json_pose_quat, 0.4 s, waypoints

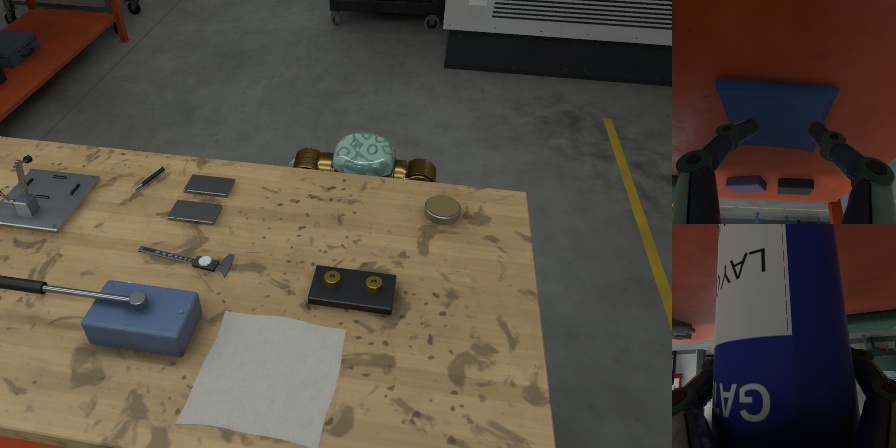R 416 -389 322, 80 -16 -58, 19 98 -1, 56, tips 0 -34 96, 0 33 97. L 398 145 301, 35 0 -94, 0 100 0, 30, tips 0 20 97, 0 -20 97. Camera 1512 157 1829, -73 -13 -67, -17 99 0
{"right": {"position": [0.416, -0.389, 0.322], "rotation": [0.453, 0.084, 0.886, -0.046], "gripper": 0.056, "thumb": [0.000, -0.034, 0.096], "index": [0.000, 0.033, 0.097]}, "left": {"position": [0.398, 0.145, 0.301], "rotation": [0.179, -0.002, 0.984, -0.001], "gripper": 0.030, "thumb": [0.000, 0.020, 0.097], "index": [0.000, -0.020, 0.097]}}

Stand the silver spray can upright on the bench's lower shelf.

{"right": {"position": [0.417, -0.388, 0.318], "gripper": 0.041, "thumb": [0.000, -0.001, 0.088], "index": [0.000, -0.014, 0.074]}, "left": {"position": [0.398, 0.146, 0.301], "rotation": [0.178, -0.002, 0.984, -0.001], "index": [0.000, -0.021, 0.097]}}
